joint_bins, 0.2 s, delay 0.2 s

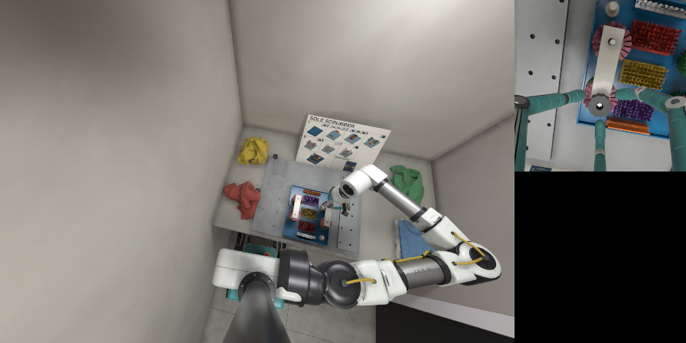R joints 86 78 -100 122 -99 78 158, 358 -307 912, 0 0 -100, 40 92 0, 47, tips 0 -29 199, 26 15 200, -26 15 200. Torso joints 407. Base. Camera 45 -1 1909, 40 7 -92, 16 -99 -1

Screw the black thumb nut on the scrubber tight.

126 128 131 129 126 129 47 68 128 128 128 128 128 128 128 128 128 128 128 128 128
